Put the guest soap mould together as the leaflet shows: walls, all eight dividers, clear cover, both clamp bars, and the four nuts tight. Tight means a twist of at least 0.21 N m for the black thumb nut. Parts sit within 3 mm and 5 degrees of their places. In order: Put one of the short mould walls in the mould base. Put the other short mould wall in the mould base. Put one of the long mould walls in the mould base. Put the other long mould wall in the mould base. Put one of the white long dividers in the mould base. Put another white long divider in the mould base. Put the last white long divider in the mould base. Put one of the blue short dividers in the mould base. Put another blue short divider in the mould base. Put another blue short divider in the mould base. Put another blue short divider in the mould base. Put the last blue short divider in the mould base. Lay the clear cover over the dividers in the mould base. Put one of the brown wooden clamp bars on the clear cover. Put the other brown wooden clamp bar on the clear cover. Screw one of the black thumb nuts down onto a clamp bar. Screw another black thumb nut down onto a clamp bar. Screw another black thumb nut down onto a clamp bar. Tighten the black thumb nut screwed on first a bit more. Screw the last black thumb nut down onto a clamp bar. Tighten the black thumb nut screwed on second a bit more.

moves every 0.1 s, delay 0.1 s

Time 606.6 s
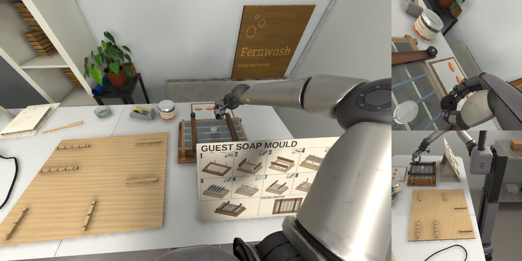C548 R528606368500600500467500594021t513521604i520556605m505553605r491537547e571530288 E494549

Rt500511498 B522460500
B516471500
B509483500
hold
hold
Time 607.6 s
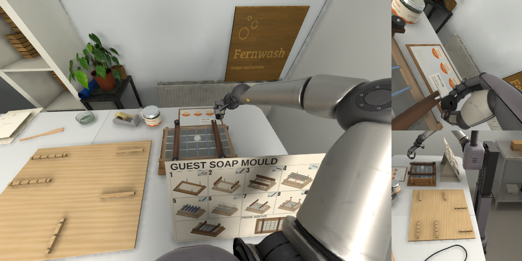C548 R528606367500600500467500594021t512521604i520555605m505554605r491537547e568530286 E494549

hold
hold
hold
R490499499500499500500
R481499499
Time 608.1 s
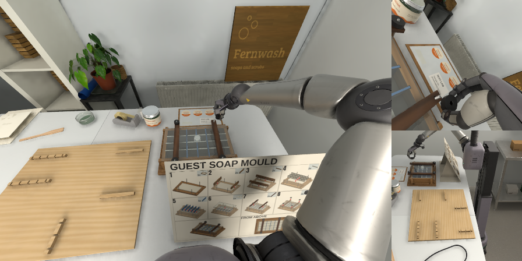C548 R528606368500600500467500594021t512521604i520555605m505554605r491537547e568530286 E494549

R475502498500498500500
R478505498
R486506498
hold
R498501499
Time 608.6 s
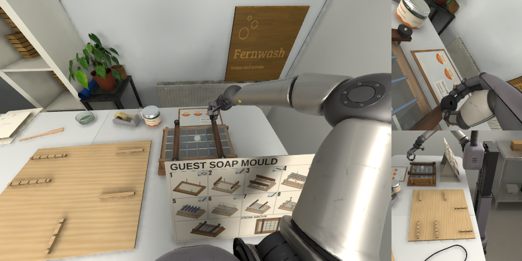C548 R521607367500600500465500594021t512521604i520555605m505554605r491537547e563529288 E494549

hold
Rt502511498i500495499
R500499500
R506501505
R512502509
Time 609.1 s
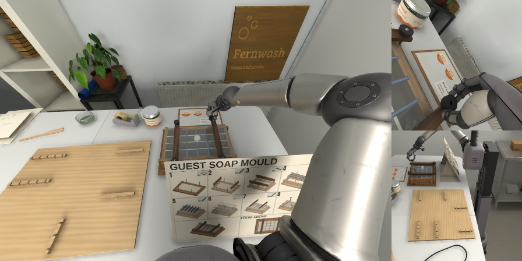C548 R520608367500600500465500594021t512521605i520556605m505554605r491537547e563529289 E494549

R511503508
R506501505
hold
hold
hold
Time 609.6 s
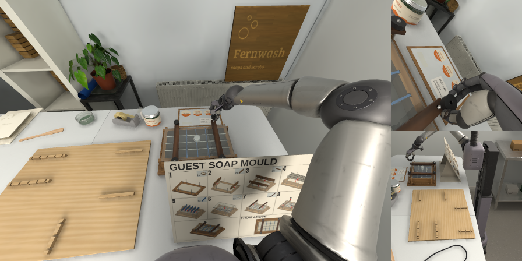C548 R523609370500600500465500594021t512521605i521556605m505554605r491537547e565532290 E494549

R499502498
R500506498
R499508498
R499507498
R499504499t502510497i499494498m500494498
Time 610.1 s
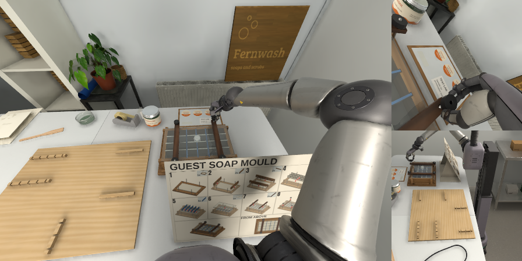C548 R524611370500600500465500594019t513523604i520555605m505553605r491537547e565532290 E494549

hold
Rt502512496i498492498m499492497
R498500499t502511497i499494498m499495498
Ri499494499
Rm500496499
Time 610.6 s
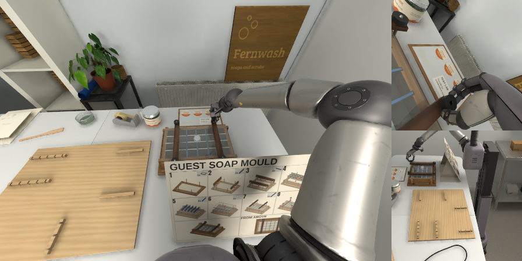C548 R524612370500600500465500594020t513521604i520555605m505552605r491537547e565533291 E494549

Rt502514497i499493499m500495499
R499501498t502517496i498491498m500493498
R498504497t502518495i498491497m500493497e495497500
R498506497
R497506496i499490497
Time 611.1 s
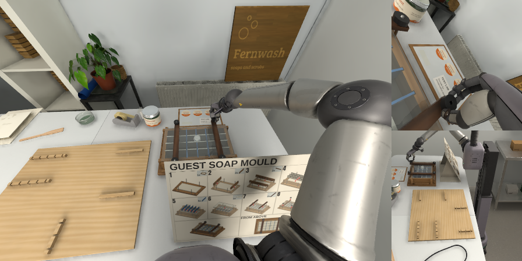C548 R524612369500600500465500594020t513522604i520555606m505552606r491537547e564532291 E494549

R497504496500507500500t503519494i499489497m500491496
R497503496500515499500t503522493i498489497m500490496
R496503496499528499500t504523492i498487496m500488495
R497503497499538499500e416477494
R498502497499551500500t507522492i498487496
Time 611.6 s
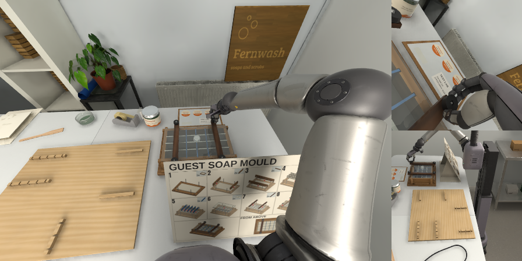C548 R523614369500600500479500598019t510523604i520555605m505553605r491537547e553527290 E494549

R498502497500560500500
R497502497500566499500e439513501
R497502498500568499500e466522511
R497502498500568499500e487529521
R497502499500567500500e496537528
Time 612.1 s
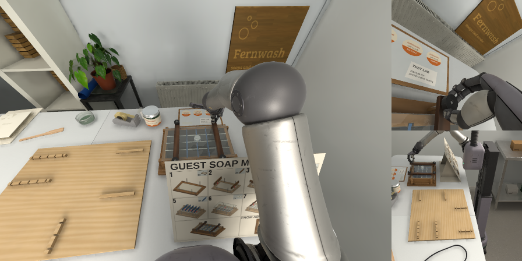C548 R524614369500600500559500581018t511523604i521555605m505553605r491537547e524527289 E494549

R497502499500561500500e501541530
R497502499500553500500
R497502499500541500500e501537522
R497502499499531500500t507522492
R498502499499518500500
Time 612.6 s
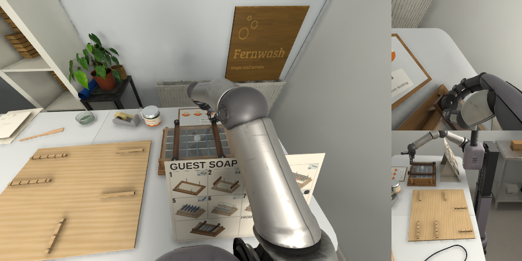C548 R524614369500600500600500509018t511523604i521555605m505553605r491537547e523542300 E494549

R498502499500509500500
hold
hold
hold
R499500500500500500500
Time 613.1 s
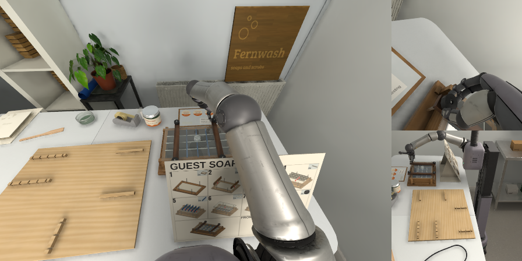C548 R524614369501600500600499493018t513523604i521555606m505552605r491537547e523546302 E494549

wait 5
R499499500t504522492i497486495m500490495
hold
Rt504521493m500490496
R499500500t502510497i499493498m500495498
R499501500t501500500i501500500m500501500
R498502500499496500500t500498500i501502500m500502500
R498502500499489500500t500498500i500503500m500503500
R498501500500479500500t500497500i500504500m500504500
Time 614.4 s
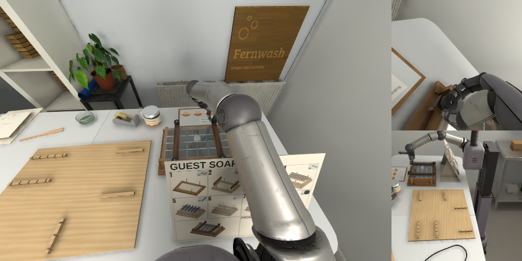C548 R524614369501600500600499493022t513521604i520557606m505553605r491537547e523546302 E494549

R499500500500470500500t500493500i500507500m500510500r500499502
R499498500500459501500t500495501i500506500m501510500r501498505
R500498499500449500500t500496500i500503499m501509499r501498506e518463481
R500497498500442500500t500499500i499500500m501502500r500499505
R499497498500440500500m500499500r500499504
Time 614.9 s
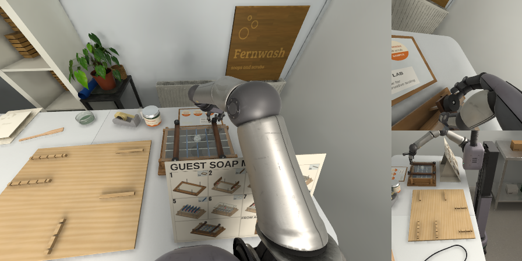C548 R524614369501600499592500539037t513515605i520565605m505565605r492535551e528535297 E494549

R499497498500439501500e537476484
R499498499500439501500
R499498499500440501500
R499498498500442501500
R499499499500447501500
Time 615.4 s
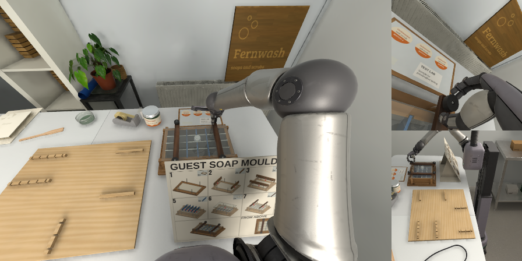C548 R523613369501600499526500597036t513515604i520564606m505564605r492534555e544526291 E494549

R500499499501455500500
R501499500501468500500
R501498500501482500500
hold
hold
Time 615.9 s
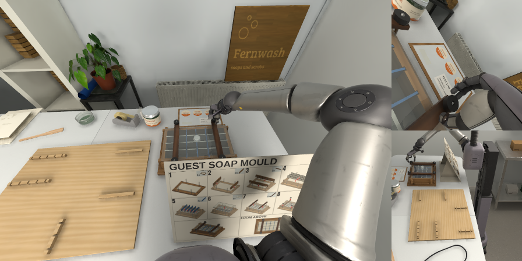C548 R523613368501600501466500594036t513515604i520564606m505564605r492534555e568535291 E494549

hold
R499500499
hold
Rt500503500i500496500m500497500
Rt500505500i500494500m500495500
R499500499m500495500
